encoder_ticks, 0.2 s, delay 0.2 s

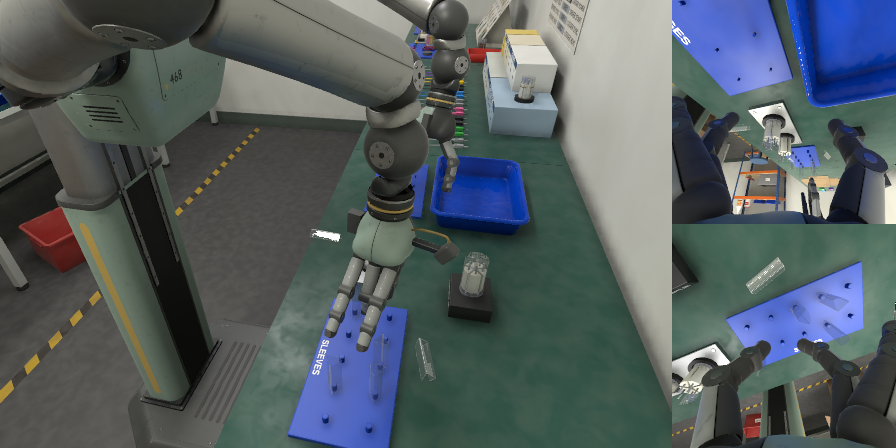R joints 113 32 -128 107 -67 11 -94, 503 -225 114, -3 -10 -99, -28 -95 11, 30, tips 0 -25 145, 23 102 129, 0 23 147, -23 103 129. L joints 96 42 -107 94 -65 22 -59, 529 165 107, -15 -34 -93, 92 -39 0, 105, tips 0 62 145, 23 -102 129, 0 -61 147, -23 -102 129. Torso joints 731. Base. Camera 560 -671 568, -21 79 -58, 97 24 -3
3338,2416,593,3265,1284,2178,981,30,0,-25,145,23,102,129,0,23,147,-23,103,129,3139,2523,827,3112,1307,2304,1381,105,0,62,145,23,-102,129,0,-61,147,-23,-102,129,731,0,0,2048

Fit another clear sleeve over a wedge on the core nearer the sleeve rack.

3335,2460,567,3262,1301,2141,785,30,0,-25,145,23,102,129,0,23,146,-23,103,129,3138,2523,827,3111,1307,2304,1381,106,0,63,145,23,-102,129,0,-61,147,-23,-102,129,732,0,0,2048
